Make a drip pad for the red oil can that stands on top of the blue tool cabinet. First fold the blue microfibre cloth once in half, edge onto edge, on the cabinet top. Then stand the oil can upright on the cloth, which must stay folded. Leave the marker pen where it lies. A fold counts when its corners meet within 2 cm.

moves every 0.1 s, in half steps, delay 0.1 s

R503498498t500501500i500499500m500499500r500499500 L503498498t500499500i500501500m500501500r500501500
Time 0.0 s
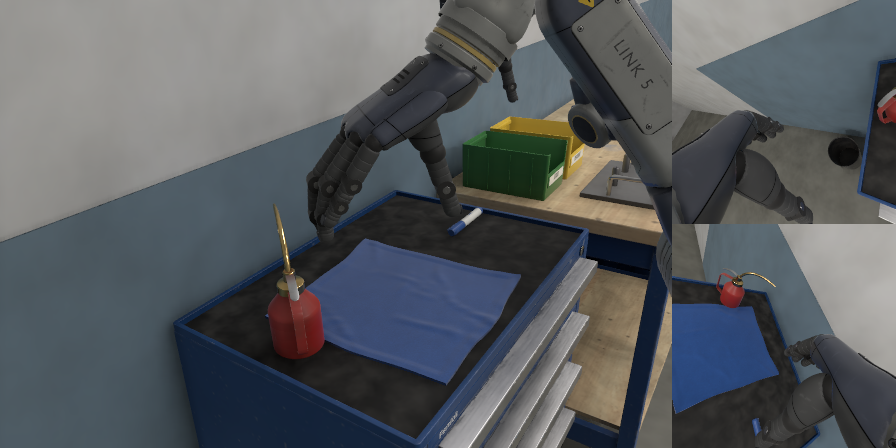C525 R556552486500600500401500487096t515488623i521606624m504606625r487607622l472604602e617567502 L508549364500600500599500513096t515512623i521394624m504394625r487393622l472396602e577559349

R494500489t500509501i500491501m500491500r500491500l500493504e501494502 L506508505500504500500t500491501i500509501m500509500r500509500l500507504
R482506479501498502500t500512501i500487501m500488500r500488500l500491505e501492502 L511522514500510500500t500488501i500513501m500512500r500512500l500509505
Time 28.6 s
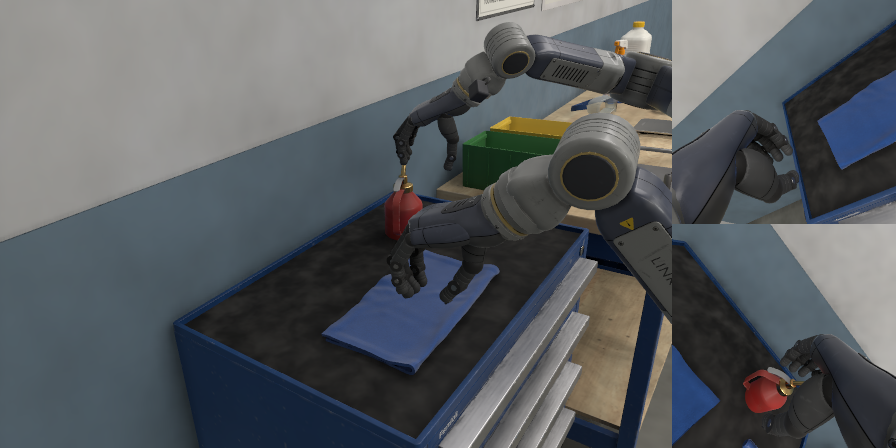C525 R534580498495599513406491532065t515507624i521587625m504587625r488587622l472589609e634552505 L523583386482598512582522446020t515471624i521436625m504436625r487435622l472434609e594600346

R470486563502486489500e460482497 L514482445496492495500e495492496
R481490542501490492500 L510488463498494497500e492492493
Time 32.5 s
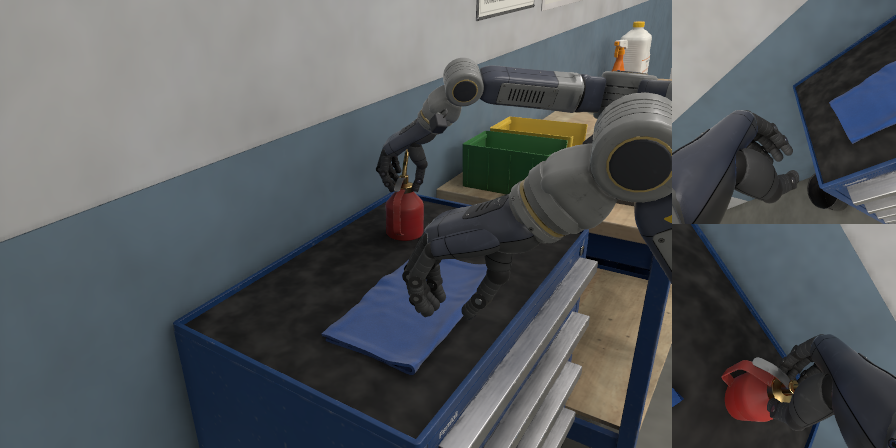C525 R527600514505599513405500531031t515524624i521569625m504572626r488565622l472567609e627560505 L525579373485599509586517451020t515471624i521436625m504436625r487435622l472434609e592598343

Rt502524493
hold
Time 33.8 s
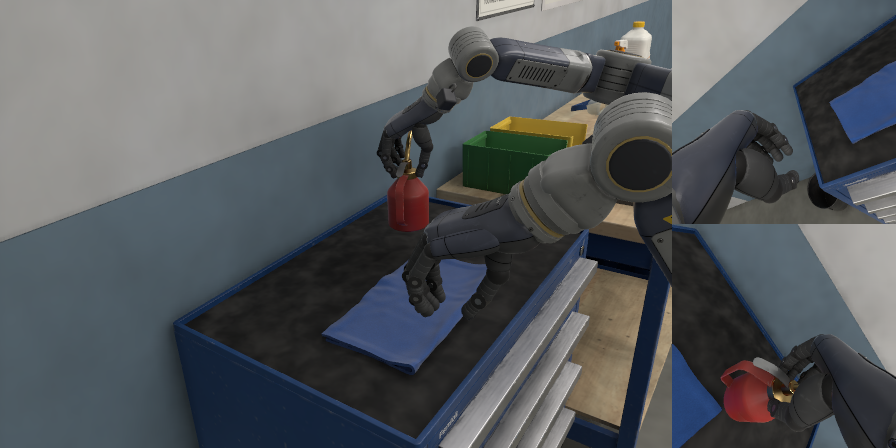C525 R526585492504599513405500531031t515524624i521569626m504571626r488562622l472564609e621551504 L525579373485599508586517451020t515471624i521436625m504436625r487435622l472434609e592598343

R503496393t502527492i499483495m501488496e448486487
R503498393t502525492i499484495e442486483
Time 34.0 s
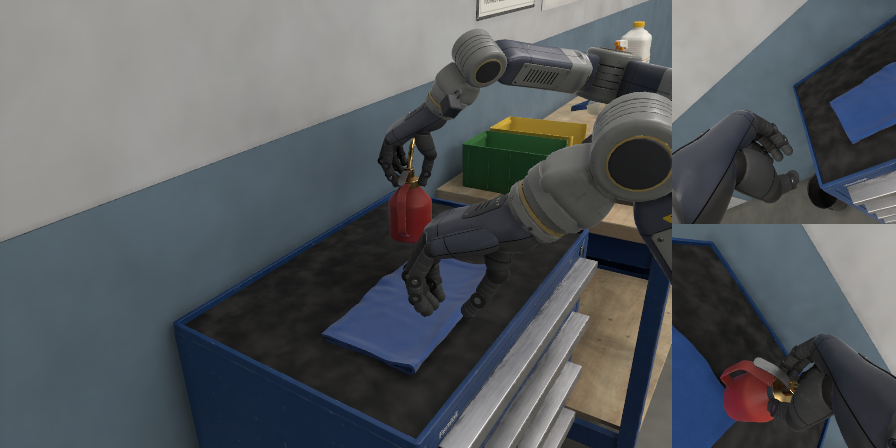C525 R526585477504599513405500531031t515524624i521569626m504571626r488562622l472564609e614548503 L525579373485599508586517451020t515471624i521436625m504436625r487435622l472434609e593598343

R501496394t501524493e436486478
R499498398i499485496m500489496e432488473
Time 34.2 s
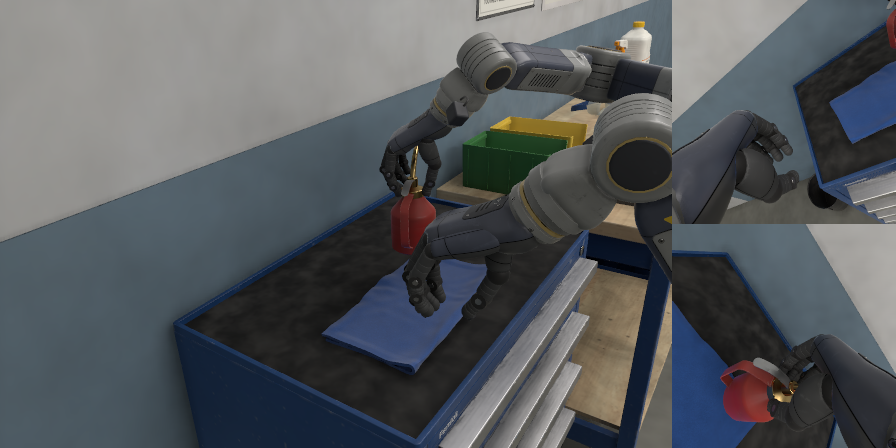C525 R526585469504599513405500531031t515524624i521569626m504571626r488562622l472564609e610548502 L525579373485599508586517451020t515471624i521436625m504436625r487435622l472434609e593598343

R501510414e440498473
R502520436e457502480
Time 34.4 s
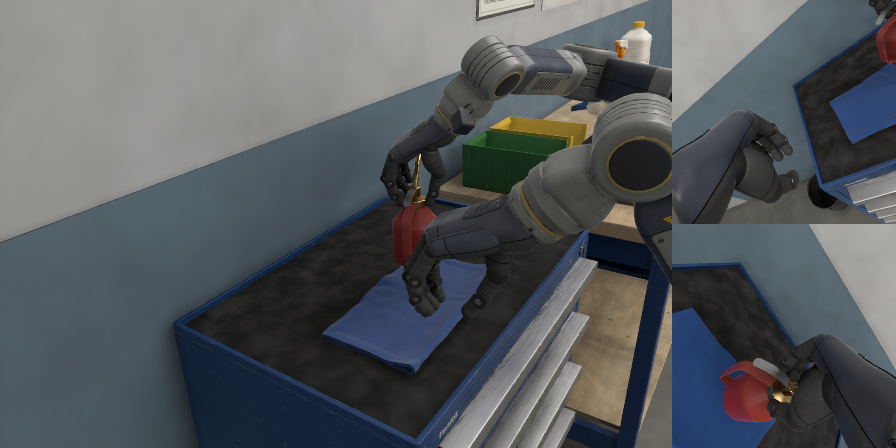C525 R525585458504599513405500531031t515523624i521568626m504571626r488562622l472564609e603546499 L525579373485599508586517451020t515471624i521436625m504435625r487435622l472434609e592598343

R502528463t502526492i499484495m501488496
R502530483
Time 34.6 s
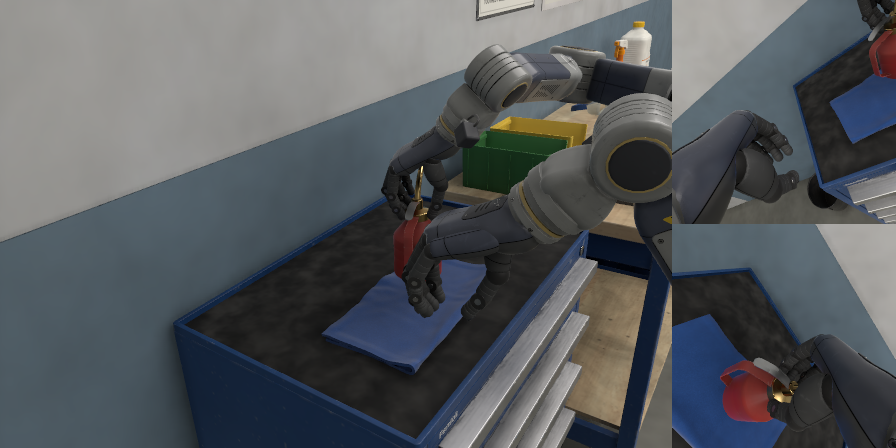C525 R525588451505599513405500531031t515523624i521568626m504571626r488562622l472564609e598546496 L525579373485599509586517451020t515471624i521436625m504436625r487435622l472434609e592598343

R504518495t502527491i499483495
hold
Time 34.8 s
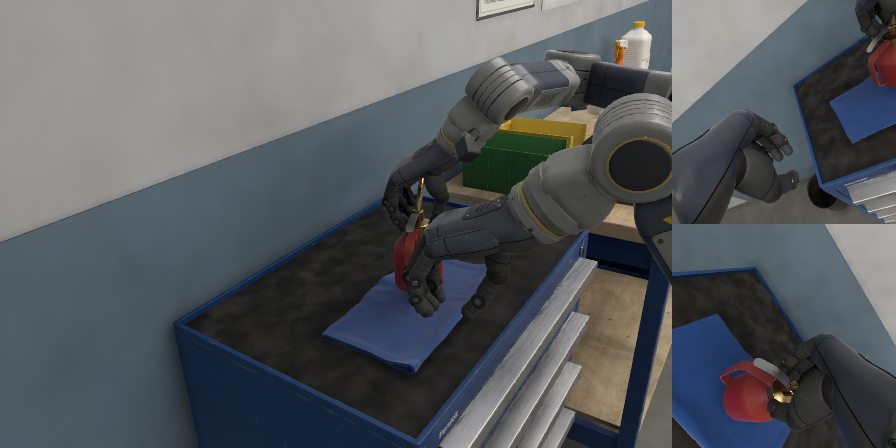C525 R525592449505599513405500531031t515523624i521568626m504571626r488562622l472564609e597549496 L525579373485599508586517451020t515471624i521436625m504436625r487435622l472434609e592598343

R503496498
hold
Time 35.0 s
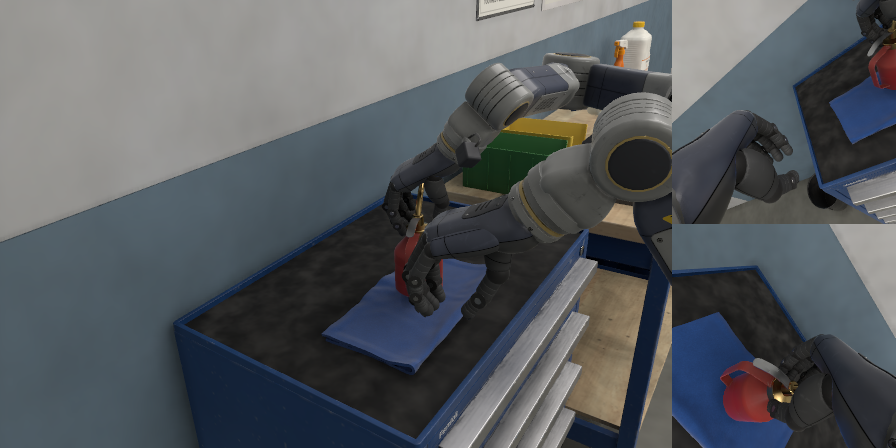C525 R525593449505599513405500531031t515524624i521568626m504571626r488562622l472564609e597549496 L525579374485599508586517451020t515471624i521436625m504436625r487435622l472434609e592598343

R503498498
R503506498
